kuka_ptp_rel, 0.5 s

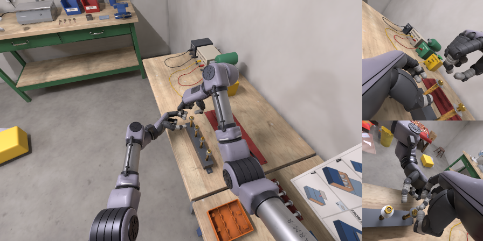R joints 56 1 68 36 -105 -52, 661 -185 930, 0 0 -100, 39 92 0, 15, tips 16 26 108, 23 67 109, 5 44 74, -11 40 66, -27 38 59. L joints 50 -17 40 70 -55 0, 666 -155 875, -24 -96 -16, -97 25 0, 37, tips 15 -21 124, 23 -74 125, 5 -73 125, -11 -40 65, -27 -39 58. Torso joints 350. Base. Head -16 52. Camera 233 -21 1457, 60 -17 -78, -27 -96 0

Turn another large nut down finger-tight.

R: PTP_REL {A1 0.93, A2 0.29, A3 -1.70, A4 0.63, A5 -0.23, A6 -1.68}
R: GRIP(14.1)
L: PTP_REL {A1 0.11, A2 0.20, A3 0.01, A4 0.13, A5 -0.17, A6 0.08}
L: GRIP(36.4)
L: SET_middle({middle_x 0.0, middle_y 0.4, middle_z 1.0})
L: SET_ring({ring_x 0.2, ring_y 0.6, ring_z 1.1})
L: SET_little({little_x 0.2, little_y 0.7, little_z 1.0})
SET_base({forward -0.1, left -0.1, turn_left -0.05})
